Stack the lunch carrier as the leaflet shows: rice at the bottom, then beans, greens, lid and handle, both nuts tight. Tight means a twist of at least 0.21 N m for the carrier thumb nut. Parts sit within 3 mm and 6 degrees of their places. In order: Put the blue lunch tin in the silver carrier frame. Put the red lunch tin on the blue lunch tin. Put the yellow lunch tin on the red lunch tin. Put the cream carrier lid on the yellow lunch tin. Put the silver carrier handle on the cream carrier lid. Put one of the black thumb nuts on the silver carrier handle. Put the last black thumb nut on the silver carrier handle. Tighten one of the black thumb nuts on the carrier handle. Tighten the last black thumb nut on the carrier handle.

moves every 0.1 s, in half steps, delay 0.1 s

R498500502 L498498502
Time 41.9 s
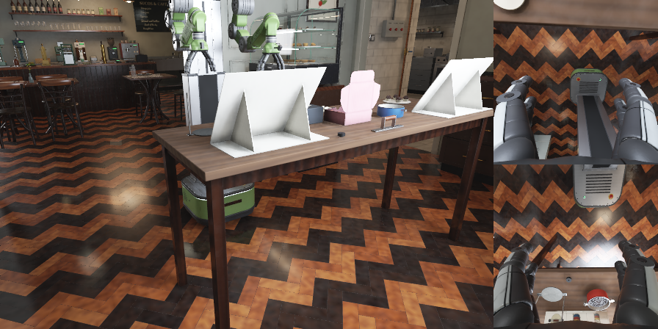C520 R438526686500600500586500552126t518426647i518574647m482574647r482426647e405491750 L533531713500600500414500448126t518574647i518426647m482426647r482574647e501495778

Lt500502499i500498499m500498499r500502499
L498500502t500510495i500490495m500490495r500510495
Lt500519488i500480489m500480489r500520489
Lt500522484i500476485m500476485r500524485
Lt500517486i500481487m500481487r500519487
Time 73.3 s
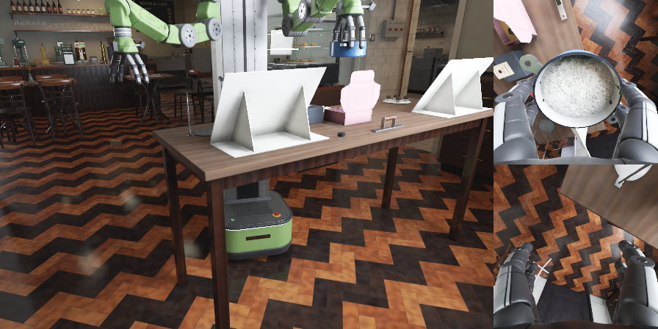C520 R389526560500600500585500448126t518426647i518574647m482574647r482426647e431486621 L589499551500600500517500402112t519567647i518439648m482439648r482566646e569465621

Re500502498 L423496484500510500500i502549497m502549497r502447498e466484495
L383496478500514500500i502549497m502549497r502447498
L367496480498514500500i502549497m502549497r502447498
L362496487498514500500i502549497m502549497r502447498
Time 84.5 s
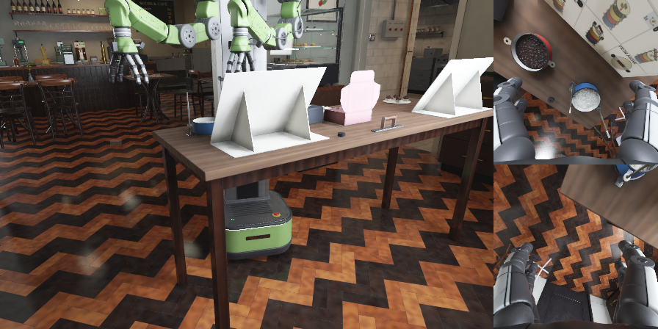C520 R389526559500600500586500449126t518426647i518574647m482574647r482426647e430487621 L494527582499600500465500406126t518586639i518414639m482414639r482586639e532491644

B461477527
B452472533
B449470535
L497498505 B450471535
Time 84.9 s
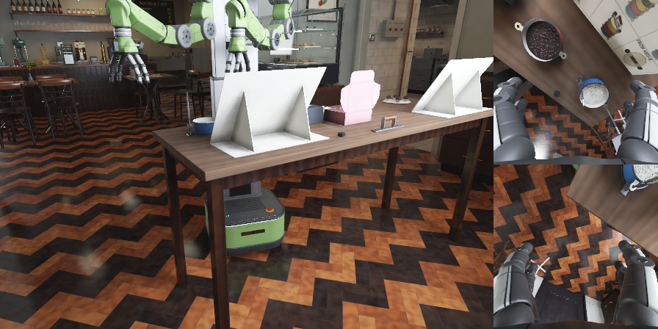C520 R385526567500600499590500456126t518426647i518574647m482574647r482426647e422487631 L489526598500600500474500404126t518586639i518414639m482414639r482586639e521491663

B457475530
B468481523
B482489513
hold
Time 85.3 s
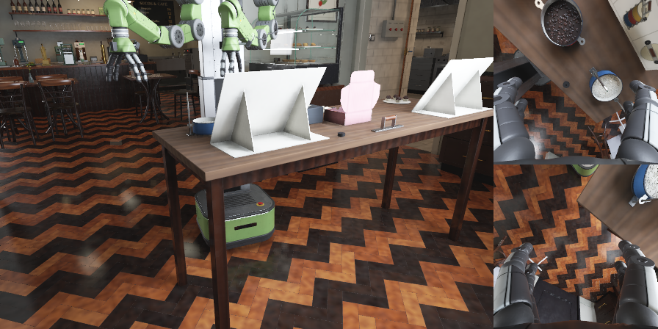C520 R382526572500600499593499463126t518426647i518574647m482574647r482426647e415487637 L483526610500600499480499402126t518586639i518414639m482414639r482586639e512491676

hold
hold
hold
hold
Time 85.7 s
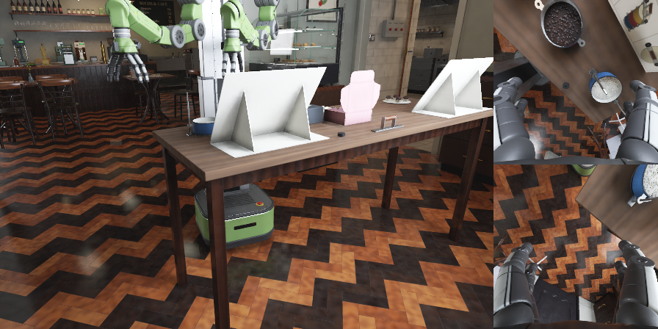C520 R384526570500600500593500463126t518426647i518574647m482574647r482426647e415487637 L485527608499600500480500402126t518586639i518414639m482414639r482586639e512491676

hold
R499498504 L524514509
Re501502496 L557532510e525510523
L585552512500500500500e536520533
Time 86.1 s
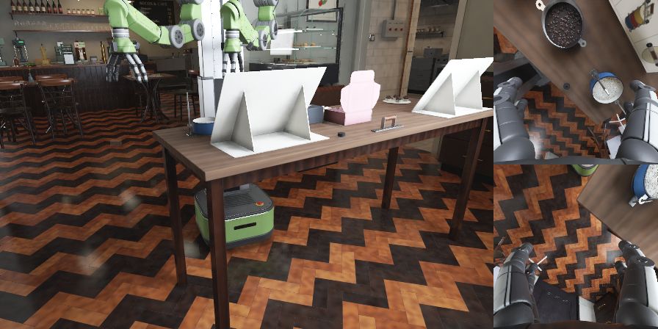C520 R383526571500600500593500463126t518426647i518574647m482574647r482426647e415487638 L487529610500600500480500402126t518586639i518414639m482414639r482586639e513492677

L597562514e537528537
L600574519
L594576520
L584584519
